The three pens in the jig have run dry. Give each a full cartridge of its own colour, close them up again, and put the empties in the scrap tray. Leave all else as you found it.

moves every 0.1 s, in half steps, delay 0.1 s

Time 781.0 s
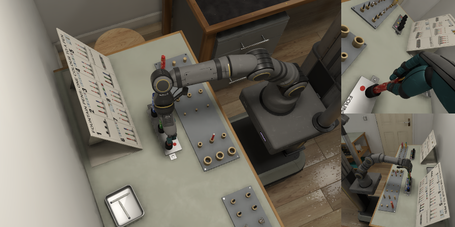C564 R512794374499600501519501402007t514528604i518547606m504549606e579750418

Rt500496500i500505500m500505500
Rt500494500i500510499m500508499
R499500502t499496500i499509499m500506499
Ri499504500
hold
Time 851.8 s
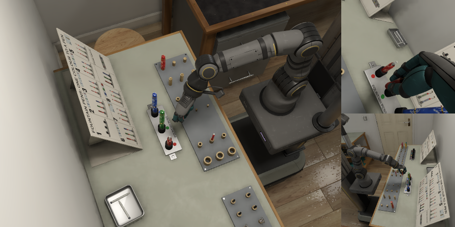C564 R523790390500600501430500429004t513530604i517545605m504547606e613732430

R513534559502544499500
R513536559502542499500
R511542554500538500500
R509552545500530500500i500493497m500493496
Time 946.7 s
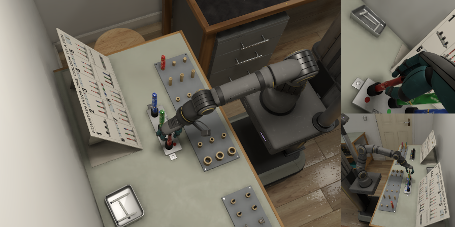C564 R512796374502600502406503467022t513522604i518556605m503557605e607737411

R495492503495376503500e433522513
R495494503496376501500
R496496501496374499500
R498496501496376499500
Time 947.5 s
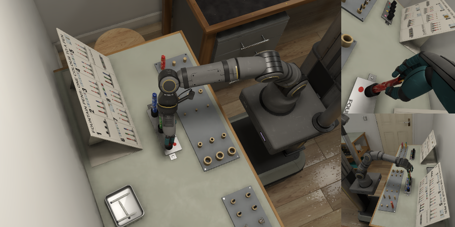C564 R511795374498600502504502400022t513522604i518556605m503557605e584747414

hold
hold
hold
hold
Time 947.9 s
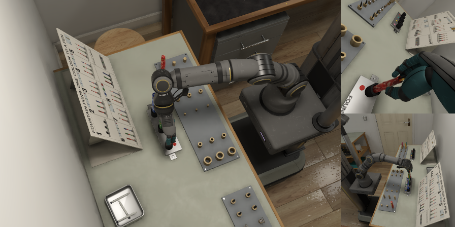C564 R511795374499600501516501401022t513522604i518556605m503557605e580750414

Rt500506500i500495500m501495500
hold
Ri500494500m500494500
Rt500505500i500494500m500494500
Rt500504500i500494500m500494500
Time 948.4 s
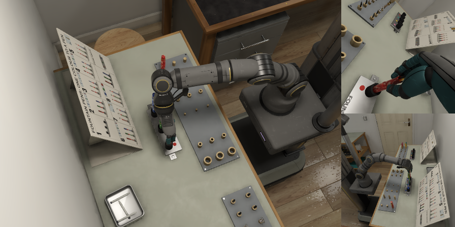C564 R511795374499600501516501401012t513527605i518551606m504552606e580750414

Rt500499500i500499500m500494500
Ri500500499m500494500
Rt500505499i500494498m500499499
Rt501510497i499491497m500499498
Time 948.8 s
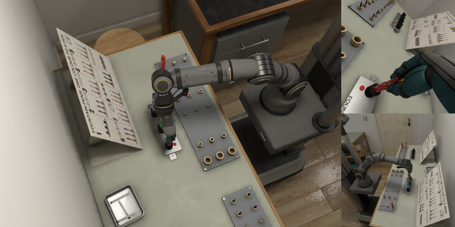C564 R511795374499600501516501401008t513527605i518550606m503545606e580750414

Rm500499498
Rt501510497i499491497m500498498
Rt501510497
Ri500490497
R500498500500508500500t501511497m500498500
R500498500500522500500
R500500500500544500500
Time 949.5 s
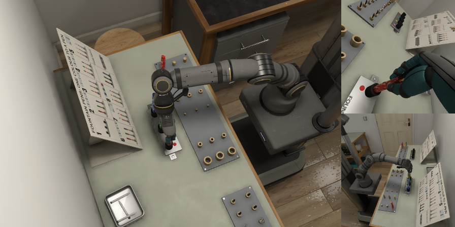C564 R511795374499600501515501401004t513529604i519548606m503545604e581750414

R502500501500568500500
R502500501500586500500t502512496
R502500501500596500500t503512496
R501500502500600500500
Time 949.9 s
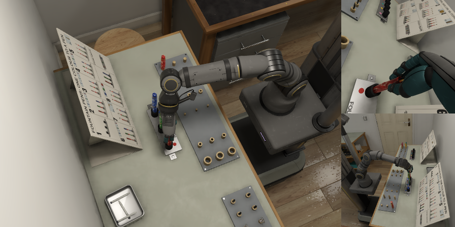C564 R511795374500600501485501401004t511529605i519547606m503545605e589744415

R501498502500600500500t504514495i498490496
R500498500500600500500m501497498
R500498500499600502500i498489495e560482489
R500500500501602502500t505513495
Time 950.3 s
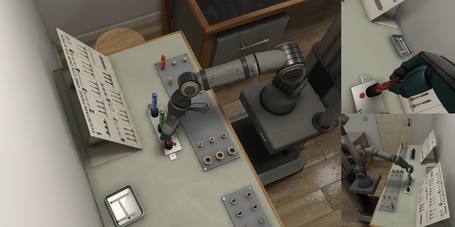C564 R512795374501600501436502423003t511530604i519547606m503546605e600738416

R501500498501602502500
R501500498500602500500
R499498498500602500500
R501498498501602502500
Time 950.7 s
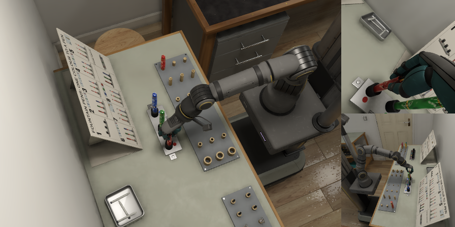C564 R512795374502600501405502469004t513530604i518548606m504546605e608737412

R501498498501602502500
R501498498503602503500e506560399
R499498498502602501500
R499498498502602501500
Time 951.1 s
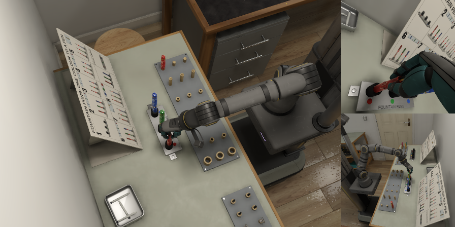C564 R512795374502600500403502523004t513530604i518548606m504546605e611742399

R499498498502602501500
R499498498502602501500
R498498499502602501500
R498500499501594498500
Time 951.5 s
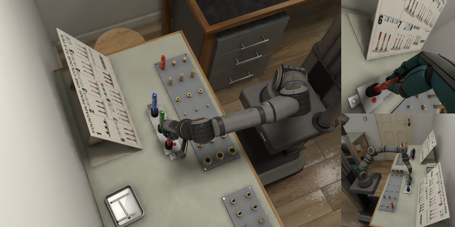C564 R512795373501600499429501571004t513530604i518548606m504546605e605754387

R500500500501578498500
R499500502501556498500
hold
hold
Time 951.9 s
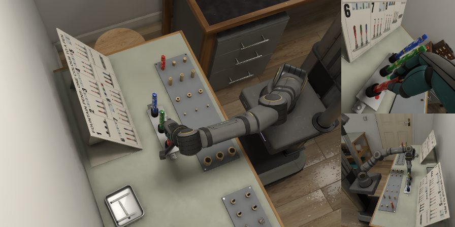C564 R512795373501600499467501595004t513530604i518548606m504546605e590765386

hold
hold
hold
Rt502510497i499490496m500497499
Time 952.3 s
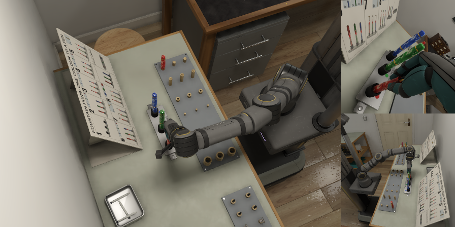C564 R512795373501600499473501596004t513530604i518548606m504546605e587767387

Rt501503499i500497499m500499500
Rt500499500i500501500m500501500
Rt500499500i500501500m500502500
Rt500498500i500502500m500502500
R499500502500502500500t500498500i500502500m500503500
Rt500495500i499507500m500507500
Rt500495500i499506499m500508500
R500500500500500500500
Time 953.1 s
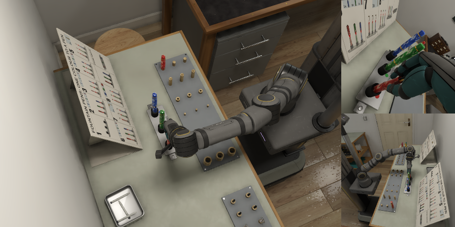C564 R512795373501600499474501596012t513526604i518552606m503551605e587767387

hold
hold
R499498502
R499498502500496500500
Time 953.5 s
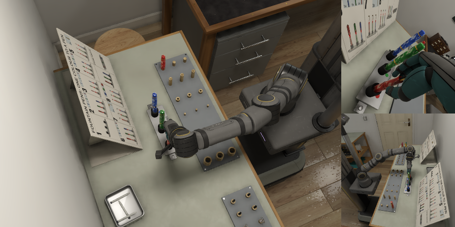C564 R512795373501600500474501596021t513523604i518557605m503557605e587767387

R499498502500482500500
R499498502500460500500
R499500502500430500500
R501500502500404500500e609424500
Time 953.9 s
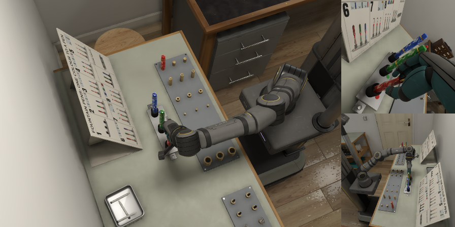C564 R512795373501600500462501593021t513523604i518557605m503557605e590765386

R501500502500388500500
R503500503500380500500
R503500503500376500500
R503502503499374502500
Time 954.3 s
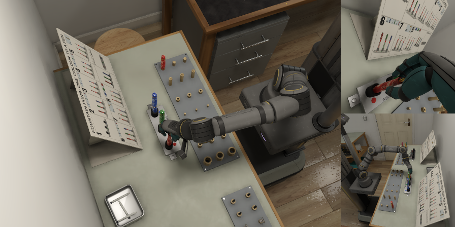C564 R512795373502600500417502556021t513523604i518557605m503557605e606752388

R501502502499374502500
R499500502499376502500
R499498502498376501500
R499496502498378501500
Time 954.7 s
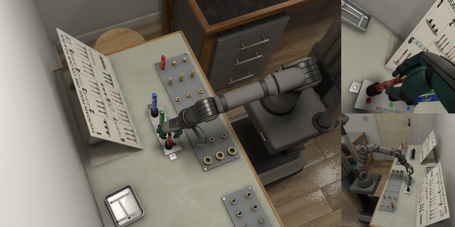C564 R512796374502600502400502491021t513523604i518557605m503557605e610739404

R498492501498376501500
R498492501498376501500
R495492503496376501500
R495494503496374501500e421534499
